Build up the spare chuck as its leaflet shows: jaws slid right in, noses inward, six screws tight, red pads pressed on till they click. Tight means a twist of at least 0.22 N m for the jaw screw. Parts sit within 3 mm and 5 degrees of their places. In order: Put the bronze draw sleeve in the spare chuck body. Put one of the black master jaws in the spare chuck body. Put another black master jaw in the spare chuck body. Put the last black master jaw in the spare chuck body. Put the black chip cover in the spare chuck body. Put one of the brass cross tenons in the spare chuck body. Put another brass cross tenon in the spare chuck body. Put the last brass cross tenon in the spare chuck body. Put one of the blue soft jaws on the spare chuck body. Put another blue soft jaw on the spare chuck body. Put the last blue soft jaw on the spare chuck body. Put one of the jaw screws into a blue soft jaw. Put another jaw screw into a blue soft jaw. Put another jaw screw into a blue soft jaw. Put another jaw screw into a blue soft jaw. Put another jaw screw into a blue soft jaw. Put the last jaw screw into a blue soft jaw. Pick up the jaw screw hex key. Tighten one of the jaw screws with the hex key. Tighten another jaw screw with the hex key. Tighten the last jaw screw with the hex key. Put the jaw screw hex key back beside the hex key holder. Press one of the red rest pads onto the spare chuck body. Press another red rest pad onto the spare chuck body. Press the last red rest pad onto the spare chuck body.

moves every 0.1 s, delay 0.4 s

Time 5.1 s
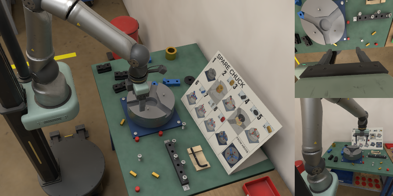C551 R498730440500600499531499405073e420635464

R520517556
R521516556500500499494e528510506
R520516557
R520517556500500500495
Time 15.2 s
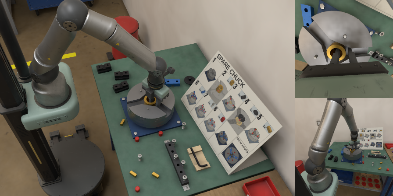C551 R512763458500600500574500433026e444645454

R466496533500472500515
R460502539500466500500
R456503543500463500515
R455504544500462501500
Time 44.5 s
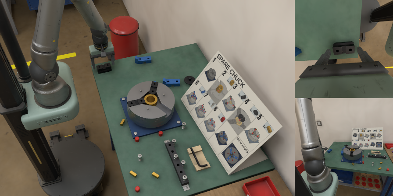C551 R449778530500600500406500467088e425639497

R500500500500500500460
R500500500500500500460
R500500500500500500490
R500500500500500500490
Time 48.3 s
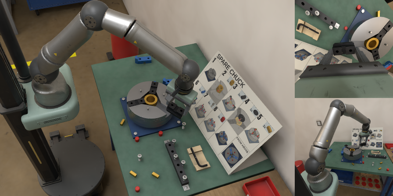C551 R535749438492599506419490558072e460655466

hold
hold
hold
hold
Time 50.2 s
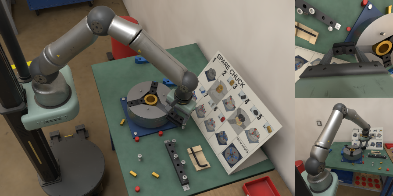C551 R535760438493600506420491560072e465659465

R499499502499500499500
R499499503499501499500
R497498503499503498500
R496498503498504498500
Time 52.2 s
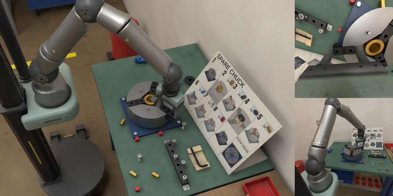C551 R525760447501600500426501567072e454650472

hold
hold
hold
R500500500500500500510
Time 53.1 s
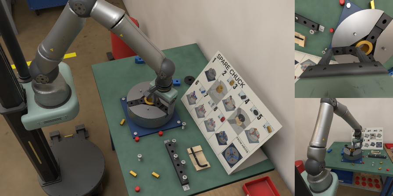C551 R520760451500600500426500567082e451647474

R500492501
R501484503500500500495
R507477511500499500500
R514474522500497500491
R521479534500495500500e502501508
R526486542500495500490e509506510
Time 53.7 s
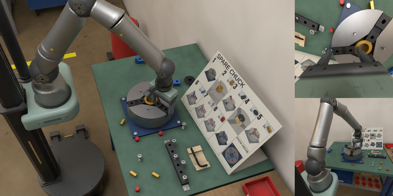C551 R520757451500600500426500567082e449646474

R530490547500494500500
R531489550500494500490
R532488551500494500500
R532489550500494500490
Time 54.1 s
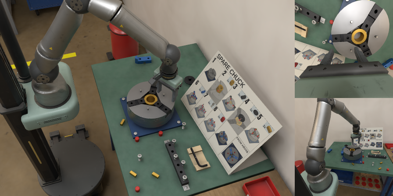C551 R527747462501600500422501563057e450647478

R531490550500493500500
R531492549500493500492
R529504545500495500500
R525518539500495500500
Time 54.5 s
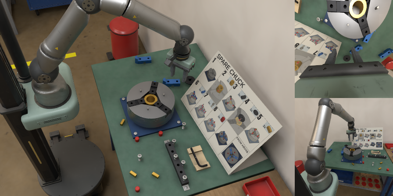C551 R541742484500600500417500556037e458654486

R516531526
R508539513501498499500
R503541504
R501541500
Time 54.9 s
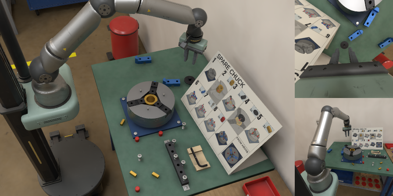C551 R554742505500600499412500548029e468666494

R500540500
R500537500
R500527500
R500517499
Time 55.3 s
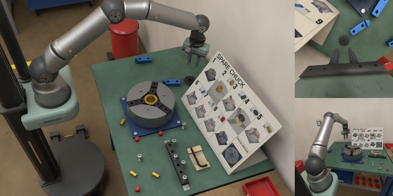C551 R558759510500600500411500545029e473673497

R500508499
hold
hold
hold
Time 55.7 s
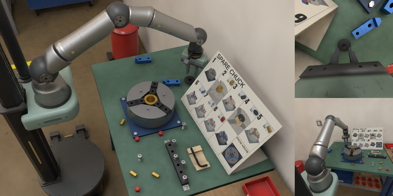C551 R558773510500600500411500545029e476678498

hold
hold
hold
R500507500
R499513501
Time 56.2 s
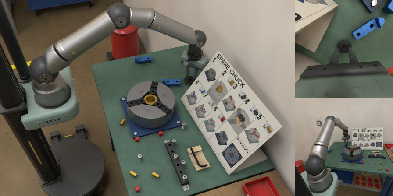C551 R558774510500600500411500545029e476678498

R499515501
R499512501
R500508501
hold
hold
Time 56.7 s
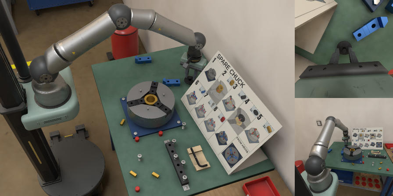C551 R558778510500600500411500545029e477680498

R500499500500500500471
hold
hold
hold
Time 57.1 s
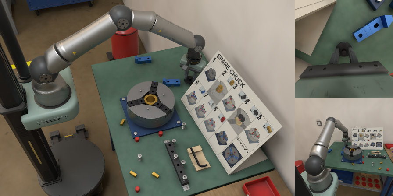C551 R558780510500600500411500545029e478681499

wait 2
R500492499
R500481499
R500464500
R500450501
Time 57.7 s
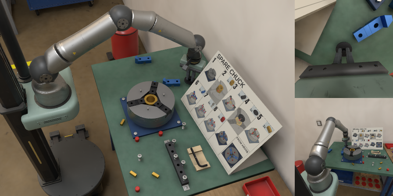C551 R558780510500600500411500545013e478681499

R499442499
R495442495
R485449485e480470487
R473460474e473464482
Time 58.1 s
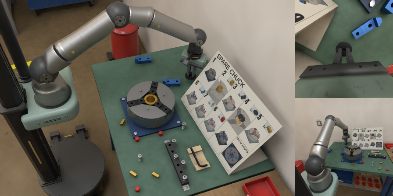C551 R558766510500600500411500545013e474675498

R464479464e468463481
R459496459e468466482
R457504457e469470482
R456506457e470475481
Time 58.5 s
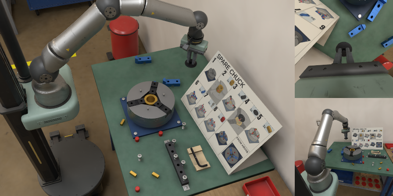C551 R551744504501600500411501545013e464661493

R456506458
R457506457
R459506459
R462507462
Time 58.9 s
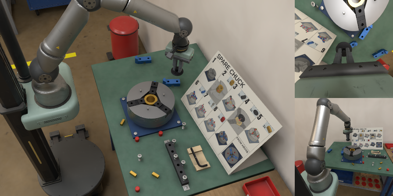C551 R533744486501600500411501545013e450648484

R469512470
R478516478
R488517488
R495514496
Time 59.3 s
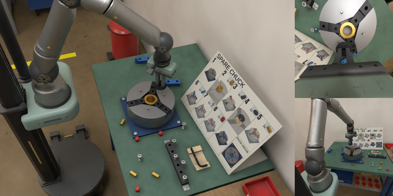C551 R516747470501600500411501545013e441642479

R500508500
hold
R500499500
hold
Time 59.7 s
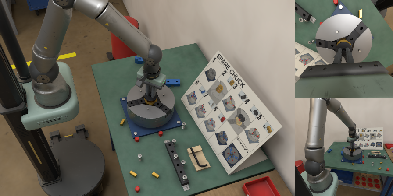C551 R508754462500600500411500545013e438640476

hold
hold
hold
R500501500
R501503500
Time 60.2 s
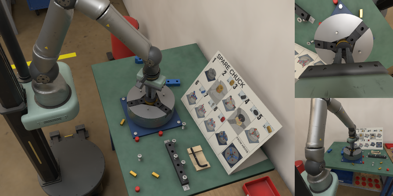C551 R508755462500600500411500545013e438640476

R501505500
R500505500
R499504500
R500504500
R500504500
hold
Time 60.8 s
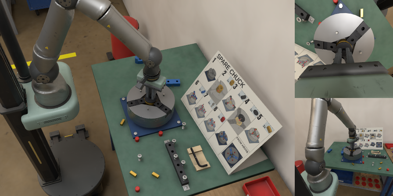C551 R508756462500600500411500545013e439641476

hold
R500501500500500500511
hold
hold
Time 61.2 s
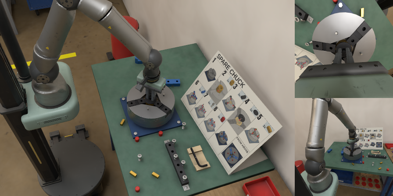C551 R508758462500600500411500545013e440641476

hold
hold
hold
R500490500
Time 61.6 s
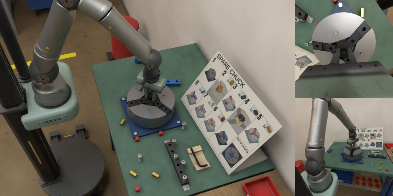C551 R508759462500600500411500545024e440642476

R500481498500499500500
R497478488500494500500
R495482475500487500500
R492495462500480500500
R489509452500475501500
R488516444500471501500
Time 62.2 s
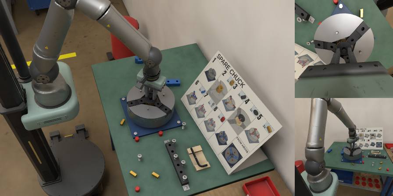C551 R508754461500600500411500545024e438640476

R487517440500468500500
R486518439500468500500
R487518439499468500500
R487518439499467500500
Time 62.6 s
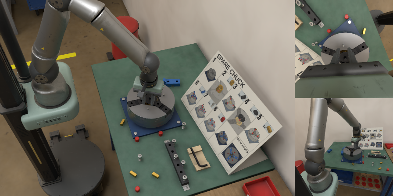C551 R504753443500600500401500512024e437640467

R487518440500467500500
R487517441500469500500
R488517444500471500500e501515459
R490520455500476499500
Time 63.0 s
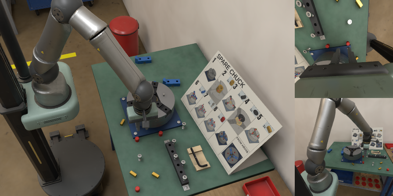C551 R498761416500600500407500464024e442644453

R493523467499482499500
R496521482499490500500
R499516494
R500509499500499500500
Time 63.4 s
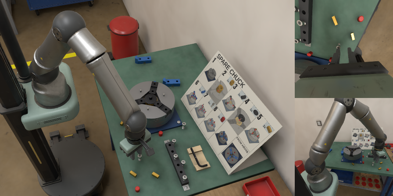C551 R493768394500600500429500430024e443650440

hold
hold
hold
hold
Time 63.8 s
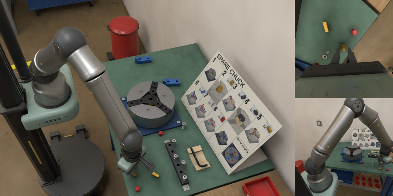C551 R491777384500600500442500419024e445656430

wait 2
R500505500
R500510501
R501512501500501500500
R501510500
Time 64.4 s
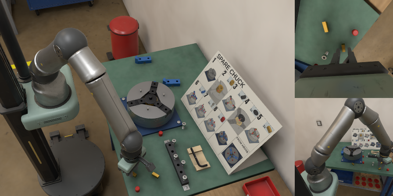C551 R491777384500600500442500418024e445656430

R500506500
hold
hold
R500500500500500500476
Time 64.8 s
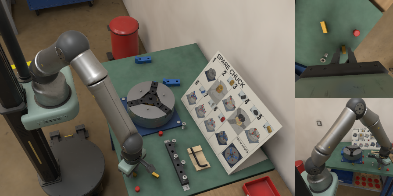C551 R491782384500600500442500419024e447658429

hold
hold
hold
hold
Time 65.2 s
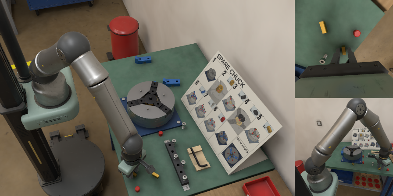C551 R491782384500600500442500419013e447658429

hold
R500492500
R500482502
R500470510500502500500
R501462521500505500500
R501465536500509500500
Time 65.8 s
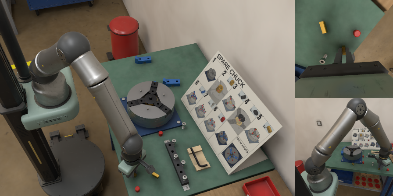C551 R491781384500600500442500419011e447657429

R501475548500512501500
R501481554500514501500
R501483557500515500500
R500484558501515500500
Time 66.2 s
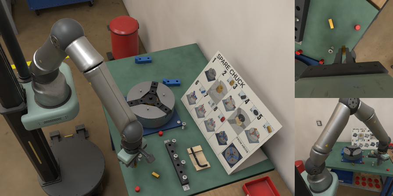C551 R491768391501600500437500422011e442651436

R501484558501514500500
R501484558500514500500
R501484557500514500500
R501485554501514500500
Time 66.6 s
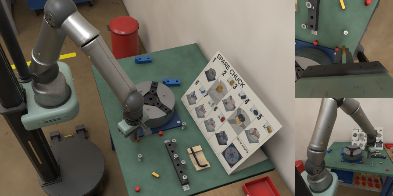C551 R492760415500600499422500438011e436642452

R501487549501513500500
R501496540501510500500
R501505531500508500500
R500511517
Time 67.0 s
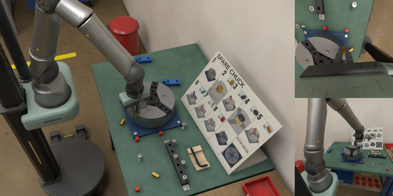C551 R492752443500600499409500458011e426636467

R500512506501501500500
R500508500
hold
R500500500
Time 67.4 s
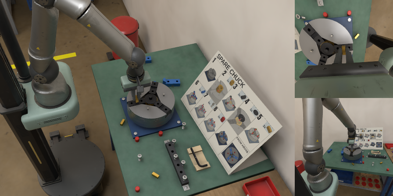C551 R492753457500600499405500469011e425635470

hold
hold
hold
hold
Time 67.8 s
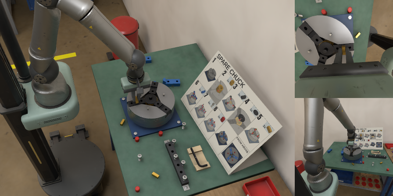C551 R493755457500600500405500469011e426636470

R500501500
R501503500
R501505500
R500505500
R500505500
R500505500
hold
R500501500
